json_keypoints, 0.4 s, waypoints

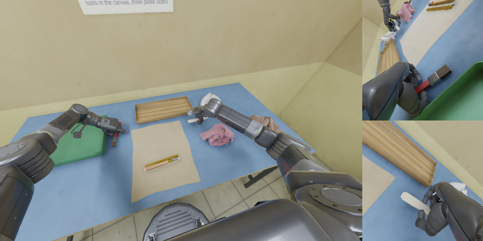R 551 -267 28, 1 0 -100, 100 -2 1, 7, tips 18 31 107, 18 62 108, 7 45 62, -10 43 56, -22 41 51. L 595 219 0, 11 -2 -99, 15 99 0, 14, tips 17 -26 106, 17 -68 108, 6 -43 74, -10 -40 66, -21 -39 60. Base. Camera 84 -23 600, 64 -19 -74, -27 -96 1
{"right": {"points": [549.9, -267.2, 147.5, 537.1, -267.1, 27.4, 564.5, -267.7, 27.6], "thumb": [17.5, 31.0, 106.6], "index": [18.5, 61.7, 107.7], "middle": [6.6, 45.3, 62.5], "ring": [-10.0, 43.2, 55.8], "little": [-21.6, 41.4, 50.9]}, "left": {"points": [581.2, 221.2, 119.2, 597.5, 235.8, -0.1, 592.3, 201.9, 0.0], "thumb": [17.3, -26.4, 106.1], "index": [17.1, -67.9, 107.7], "middle": [6.3, -43.5, 74.0], "ring": [-9.6, -40.3, 66.2], "little": [-21.4, -39.5, 59.7]}, "base": [0.0, 0.0, 0.000]}

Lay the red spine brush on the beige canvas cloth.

{"right": {"points": [549.8, -267.1, 147.7, 540.7, -267.0, 27.6, 560.7, -267.5, 27.8], "thumb": [17.9, 38.2, 103.3], "index": [20.1, 51.8, 102.0], "middle": [6.6, 44.5, 63.2], "ring": [-10.1, 43.5, 55.6], "little": [-21.2, 40.9, 51.1]}, "left": {"points": [580.5, 221.3, 113.9, 596.9, 236.3, -5.3, 591.7, 201.8, -5.3], "thumb": [17.7, -25.8, 106.2], "index": [16.7, -68.0, 107.7], "middle": [6.3, -43.5, 74.1], "ring": [-9.7, -40.3, 66.3], "little": [-21.2, -39.5, 59.8]}, "base": [0.0, 0.2, 0.000]}
